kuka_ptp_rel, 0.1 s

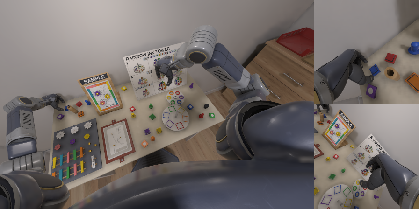R joints 50 72 -61 123 65 -95 35, 423 -136 295, 0 0 -100, 91 42 0, 31, tips 15 14 124, 15 77 125, 6 44 74, -10 40 66, -21 39 60. L joints 56 53 -51 46 54 -52 -25, 601 507 46, 2 0 -100, -100 -5 -2, 30, tips 15 -15 125, 15 -78 125, 6 -43 75, -10 -40 66, -21 -39 59. Torso joints 617. Base. Head -15 60. Camera 98 -17 661, 48 -13 -87, -26 -96 0

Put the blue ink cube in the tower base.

R: GRIP(30.6)
R: SET_index({index_x 0.0, index_y 1.2, index_z -0.3})
L: GRIP(30.3)
